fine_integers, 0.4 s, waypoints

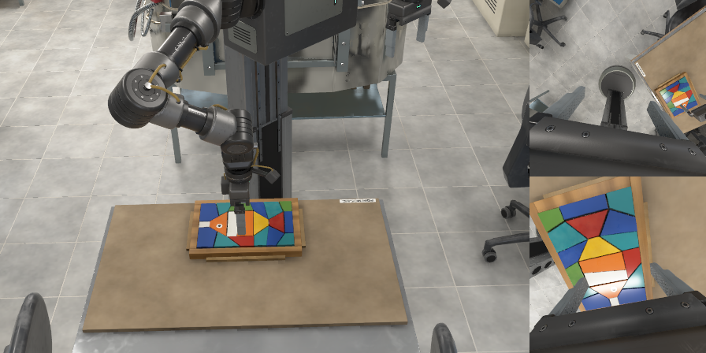R 286 -400 98, 0 0 -100, 76 -65 0, 110. L 379 78 438, 0 0 -100, 0 -100 0, 110. Base. Camera 1272 -1156 1172, -60 51 -61, 66 75 -2
28596,-39994,9830,-28506,-13149,-85,10954,37851,7816,43775,-31413,-16,-13,11000,0,0,0

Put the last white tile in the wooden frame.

34012,-41047,15868,-28526,-13146,7,10954,37887,7871,43731,-31418,-16,-2,11000,-1,-10,2
